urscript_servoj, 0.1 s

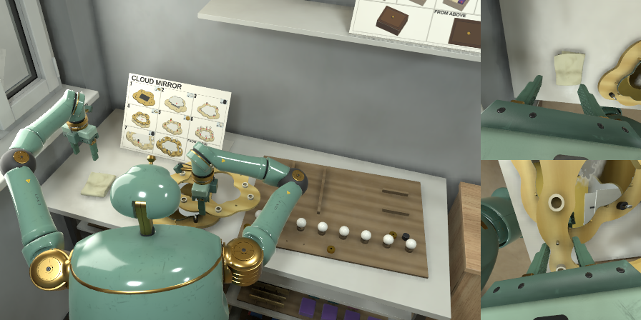R joints 117 38 -73 123 -124 133 -38, 457 -139 84, 0 -1 -100, 97 -23 0, 45. L joints 147 28 -125 61 -91 110 -39, 675 269 141, 0 0 -100, -46 -89 0, 70. Torso joints 106. Base. Camera -585 -162 1163, 76 -7 -65, -7 -100 2
servoj([2.0507, 0.6683, -1.2747, 2.1435, -2.1590, 2.3128, -0.6644]) # right
rq_move(150) # right
servoj([2.5575, 0.4829, -2.1851, 1.0634, -1.5913, 1.9273, -0.6865]) # left
rq_move(93) # left
set_torso([0.106])
set_base([0.000, 0.000, 0.0000])

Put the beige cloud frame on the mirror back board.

servoj([2.0518, 0.5249, -1.2832, 2.0814, -2.1802, 2.3048, -0.5739]) # right
rq_move(173) # right
servoj([2.5578, 0.4838, -2.1846, 1.0648, -1.5910, 1.9268, -0.6857]) # left
set_base([0.000, 0.000, 0.0001])
